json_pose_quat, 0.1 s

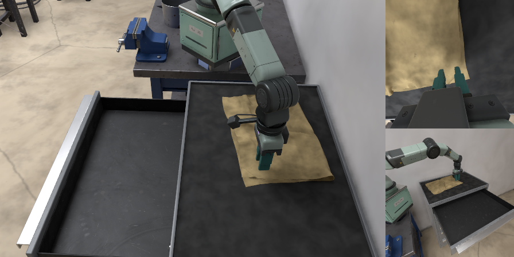R 547 -389 151, 0 0 -100, 78 -62 -1, 23. Camera 885 -938 850, -55 48 -68, 67 75 0
{"arm": {"position": [0.547, -0.389, 0.151], "rotation": [0.002, -0.900, -0.435, 0.002], "gripper": 0.023}}

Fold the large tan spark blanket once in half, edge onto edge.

{"arm": {"position": [0.546, -0.391, 0.135], "rotation": [0.001, -0.901, -0.434, 0.001]}}
